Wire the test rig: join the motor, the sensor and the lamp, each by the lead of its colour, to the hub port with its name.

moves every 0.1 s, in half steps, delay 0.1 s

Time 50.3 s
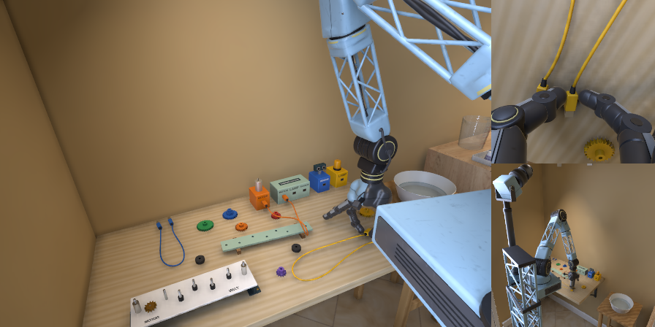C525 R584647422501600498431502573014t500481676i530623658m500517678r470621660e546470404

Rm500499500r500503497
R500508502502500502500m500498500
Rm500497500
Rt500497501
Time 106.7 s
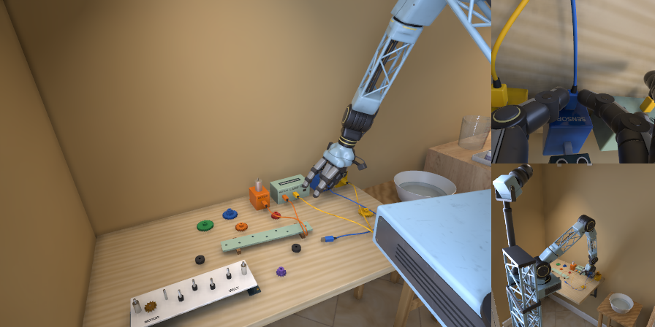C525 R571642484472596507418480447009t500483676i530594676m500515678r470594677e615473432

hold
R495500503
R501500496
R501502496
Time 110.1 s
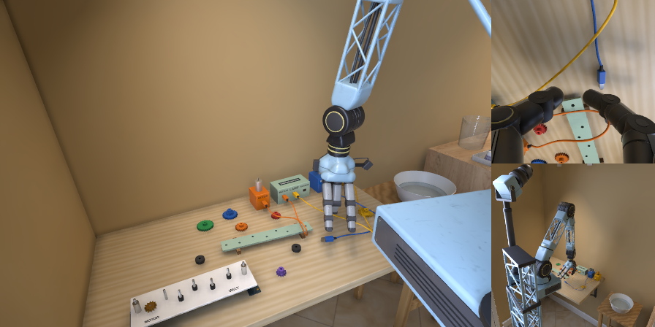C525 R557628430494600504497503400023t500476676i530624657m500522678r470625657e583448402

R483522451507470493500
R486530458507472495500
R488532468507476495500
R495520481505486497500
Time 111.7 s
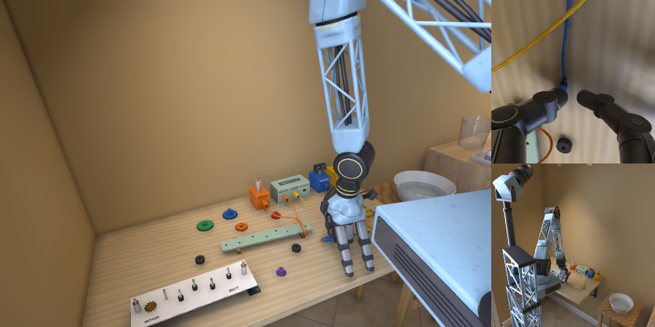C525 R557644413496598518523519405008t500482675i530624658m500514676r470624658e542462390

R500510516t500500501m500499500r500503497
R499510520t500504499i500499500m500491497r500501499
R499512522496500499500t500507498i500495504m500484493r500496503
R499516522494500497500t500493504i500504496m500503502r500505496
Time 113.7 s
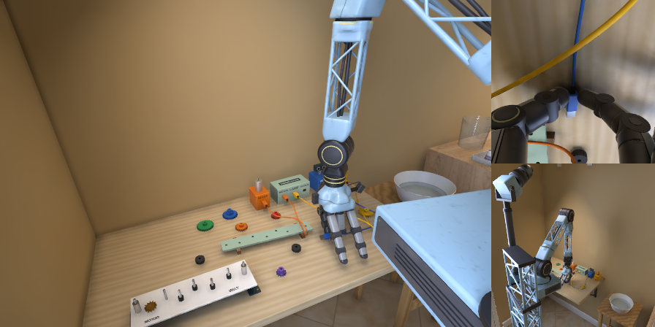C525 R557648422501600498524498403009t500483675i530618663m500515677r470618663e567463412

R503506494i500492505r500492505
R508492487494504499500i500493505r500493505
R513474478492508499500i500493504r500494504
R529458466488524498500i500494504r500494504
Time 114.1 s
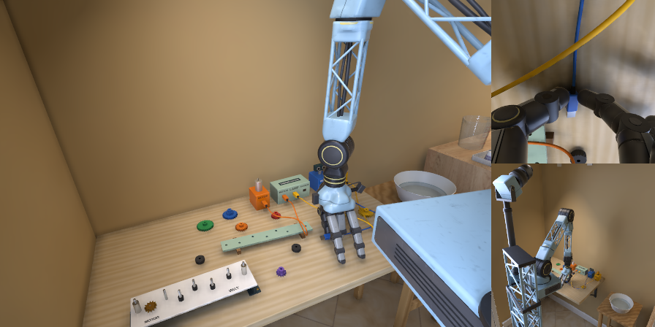C525 R557647421501600497523497403009t500483675i530608670m500515677r470608670e568463412

R542450449482538497500i500497501r500498501e589460499
R552444459480544499500i500497501e604458495
R555436480482538501500r500500499e607452483
R555428496486534502500i500495502r500498501e609448471
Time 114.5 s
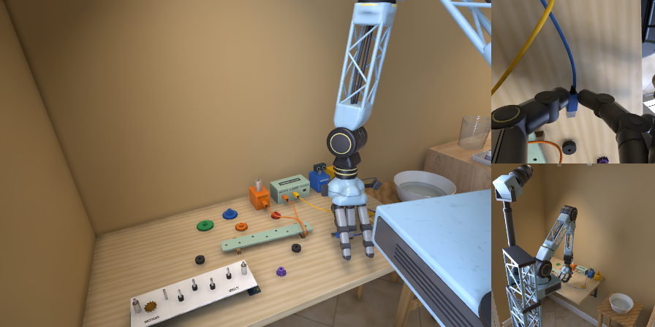C525 R564638413501599487502487401009t500483675i530602673m500515677r470604672e583455411

R554422504488532502500i500495502r500497502e607446459
R553418512490534503500i500495502r500495503e601446446
R550410519490534503500i500496502m500465481r500497501
R547402523490536503500
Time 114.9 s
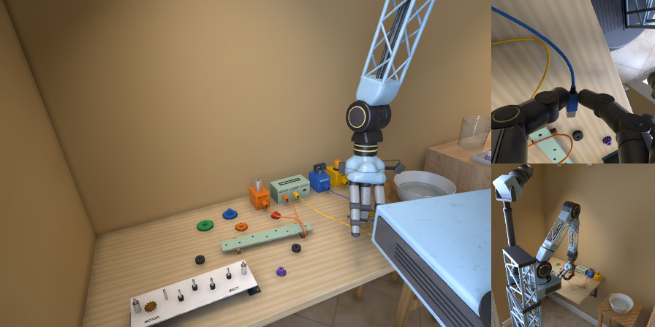C525 R574623413495598480479480404009t500483675i530597675m500515677r470602674e603444403

R540398528492536503500r500499500
R536400527493536503500r500497501
R529414524494530501500
R521432519494524501500r500496502
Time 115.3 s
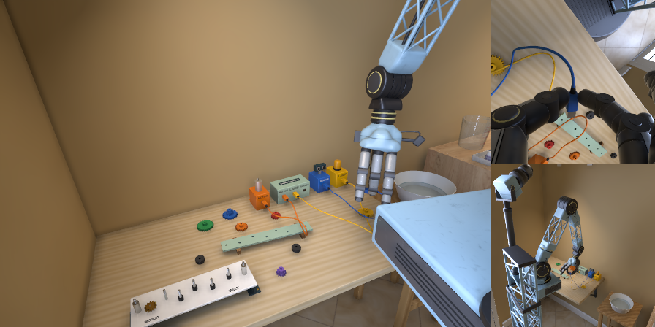C525 R583603418488597478457475413009t500484675i530595676m500515677r470599675e615434385

R512460514496514501500
R507482507
hold
hold
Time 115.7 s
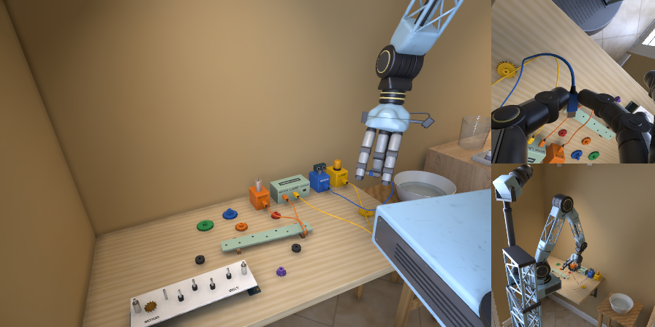C525 R586594420485596477448472419009t500483675i530594676m500515677r470595676e617430377

hold
hold
hold
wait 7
R485512520500508500500
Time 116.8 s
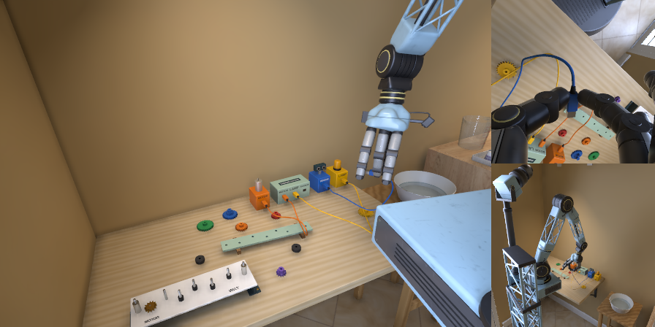C525 R586594420485596477448472419009t500483675i530594676m500515677r470595677e617430377

R468526542500518500500
R448542567500526500500
R438552578500530500500
R436560582500530500500e470552595
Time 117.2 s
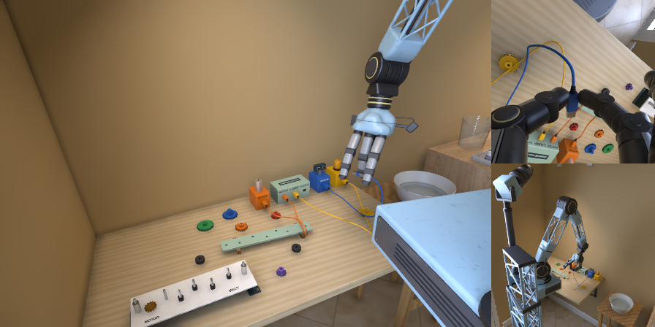C525 R578600430482596478438472427009t500484675i530594676m500515677r470595677e616434386

R437568584502530500500e467558592
R444576581502528500500e469562590
R451580574502526500500e473568587
R458584571502522502500e474570583
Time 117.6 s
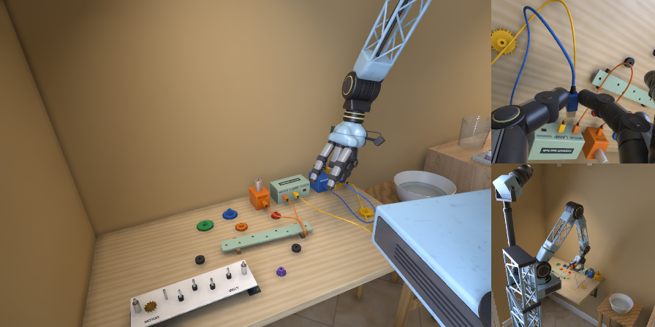C525 R566614446479596481424472441009t500484675i530594676m500515677r470595677e610446405

R460586569504520503500
R464580566504518501500
R467572560502514500500
R474560553502510500500
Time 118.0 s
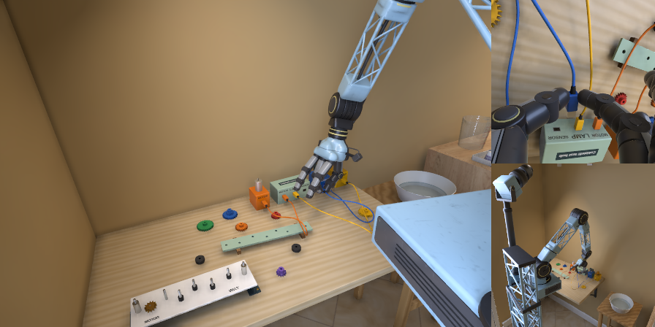C525 R558630459477596485417472451009t500484675i530594676m500515677r470595677e604460421

R481550548
R484538542
R487532534
R491520521
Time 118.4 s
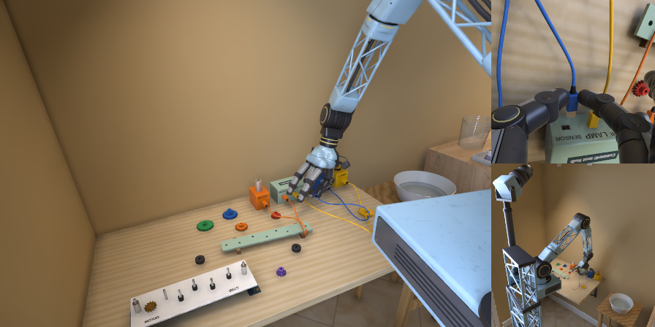C525 R554640468476596485416472454009t500484675i530594676m500515677r470595677e601471430

R497508510
hold
hold
hold
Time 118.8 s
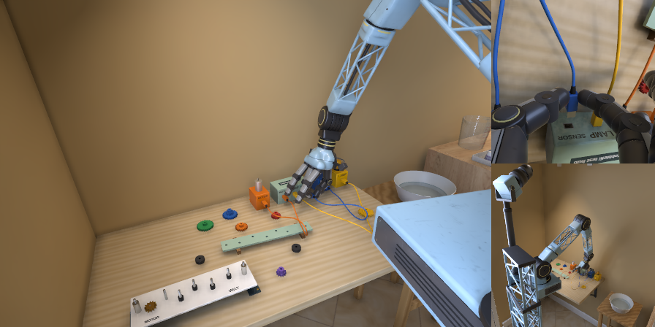C525 R553642470476596486416472454009t500484675i530594676m500515677r470595677e600474432

R497500510502496502500
R491500521502494502500
R491500523
R494500515502498500500
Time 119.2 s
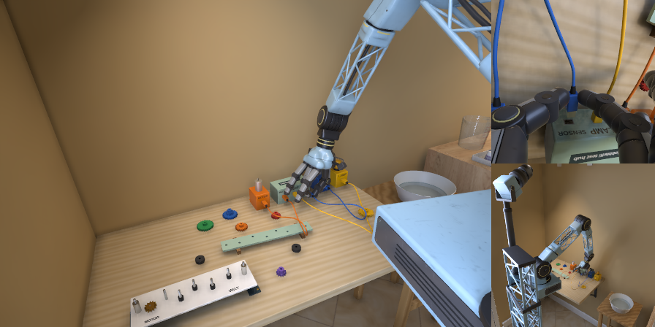C525 R552642473475596486417472452009t500484675i530594676m500515677r470595677e600475432

R497500506
R499500504
R501500504
R501498504
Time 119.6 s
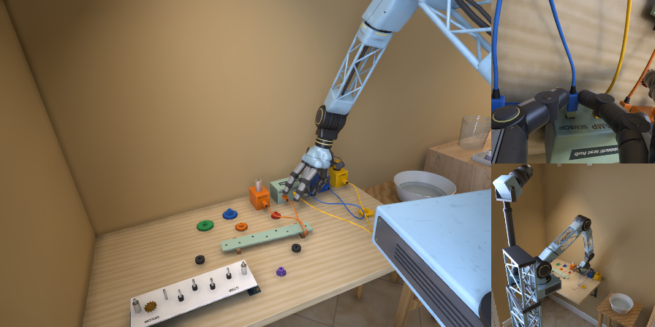C525 R552642474475596487417472451009t500484675i530594676m500515677r470595677e600476433

R501498504
R501500504
R499500504
R497500506
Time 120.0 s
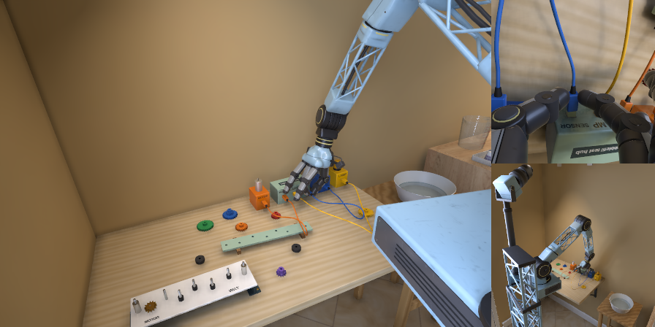C525 R552642475475596487417472451009t500484675i530594676m500516677r470595677e600476433

hold
hold
hold
R492500503504500503500
R485500504507502505500
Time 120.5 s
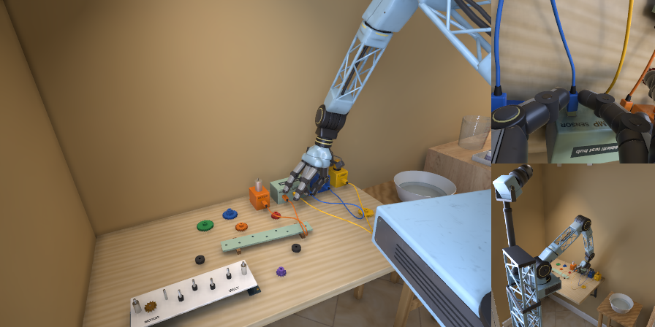C525 R552642475475596487417472451009t500484675i530594676m500516677r470595677e600476433

R485500508507502505500
R486500512507502505500
R486500514507502505500
R486500516511502506500m500464480
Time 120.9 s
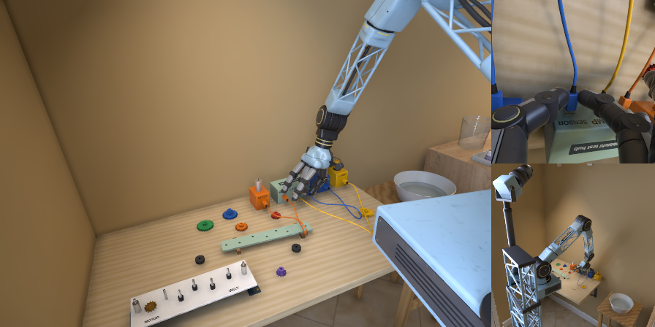C525 R550642476473596490417472451009t500483675i530594676m500515677r470595677e602476433

R488502516519500511500
R490502513522498515500
R492500511518498513500
hold
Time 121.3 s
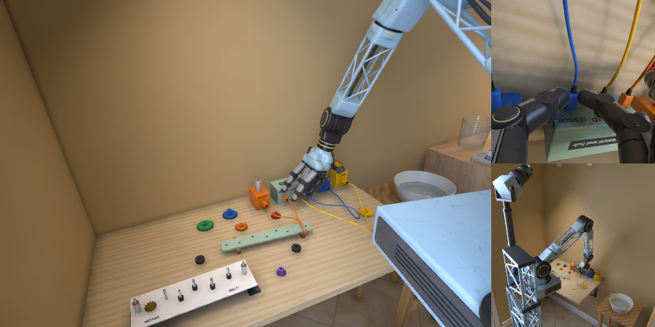C525 R550642477467595500419472449009t500483675i530594676m500515677r470595677e609476434

hold
hold
R493500503
R499500496
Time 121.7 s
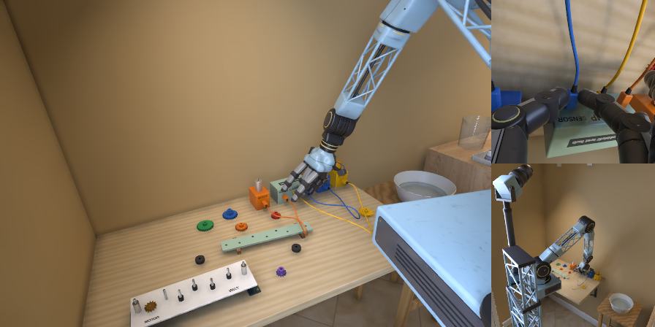C525 R550642477465594503420472448009t500483675i530594676m500516677r470595677e612476434

R501502496
hold
hold
Rt500519492m500472486
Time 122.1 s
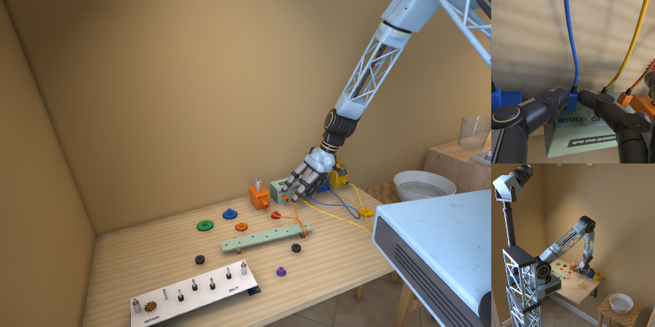C525 R550642476465594503420472447009t500483675i530594676m500515677r470595677e613476434

Rt500506498m500490497
Rt500499500m500500501
Rm500501500
Rt500500499
Rt500500499m500500499
